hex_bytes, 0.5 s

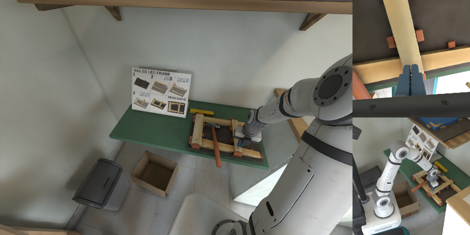R 347 612 371, 3 100 6, 94 -1 -35, 2. Base. Head 29 47. Camera 1508, 0 73 68, 100 0 0

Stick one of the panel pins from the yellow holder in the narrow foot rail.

8018138036F180E7F1FFF800800800800800
